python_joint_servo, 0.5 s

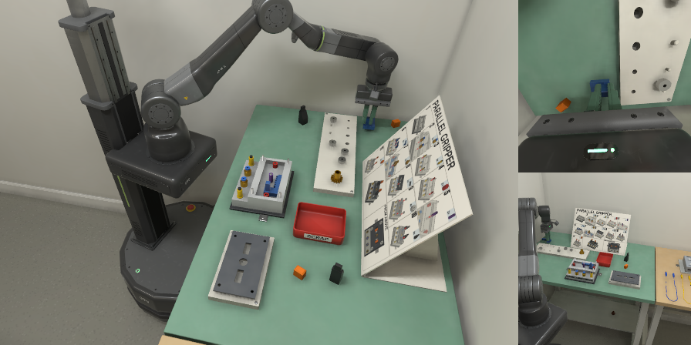R joints -38 60 46 0 74 -66, 637 372 45, 0 0 -100, -97 -24 0, 11. Torso joints 430. Base. Camera 773 -735 774, -33 65 -68, 89 45 -1
arm.servo_j([-0.668, 1.052, 0.796, -0.002, 1.293, -1.144])
arm.gripper.move(0.011)
torso.move(0.430)
base.move(0.000, 0.000, 0.000)

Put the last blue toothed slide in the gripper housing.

arm.servo_j([-0.613, 0.851, 1.059, -0.003, 1.232, -0.638])
arm.gripper.move(0.000)
